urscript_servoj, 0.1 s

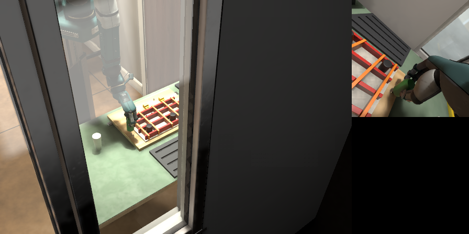R joints 36 59 127 -44 -2, 415 -240 84, 0 -2 -100, 82 -57 1, 24, tips 15 27 124, 24 66 126, 6 66 125. Torso joints 838. Base. Camera 1104 -1374 1257, -29 69 -66, 92 39 1
servoj([0.6276, 1.0254, 2.2161, -0.7605, -0.0269])
rq_move(192)
set_thumb([0.015, 0.027, 0.124])
set_index([0.024, 0.066, 0.126])
set_middle([0.006, 0.066, 0.125])
set_torso([0.838])
set_base([0.000, 0.000, 0.0000])

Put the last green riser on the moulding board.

servoj([0.6197, 1.0793, 2.1841, -0.7840, -0.0182])
rq_move(231)
set_thumb([0.017, 0.048, 0.118])
set_index([0.023, 0.055, 0.122])
set_middle([0.006, 0.058, 0.122])
set_base([0.000, 0.000, -0.0002])
